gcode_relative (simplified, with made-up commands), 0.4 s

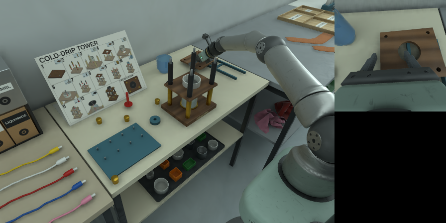R 817 -341 36, 70 7 -71, 9 -100 0, 79. Base. Camera 30 561 690, 57 -49 -66, -65 -76 1

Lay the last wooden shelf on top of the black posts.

G91 G1 X8.0 Y0.2 Z-9.7 A-0.1 B0.0 C-0.1 S78.6
